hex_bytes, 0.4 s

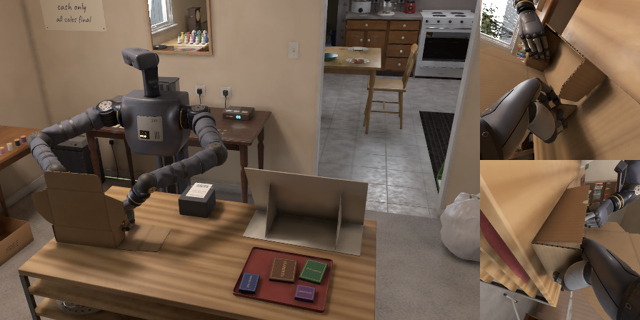R -683 913 1380, -16 68 -72, 97 -3 -25, 15, tips 14 38 123, 21 70 125, 4 68 125, -13 65 122, -27 65 109. L -460 911 1310, -9 94 -33, 97 0 -26, 0, tips 18 -37 105, 19 -51 108, 7 -46 62, -10 -43 56, -22 -42 51. Base. Camera 945, -1 43 90, 100 3 0

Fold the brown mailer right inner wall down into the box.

7D77FE7DC800800800FF68008008008008008008008008008008008008007F18007EC7F47B4800800800EA17EE8A08277E675C8188007FA81380180E81B80480D813800800800
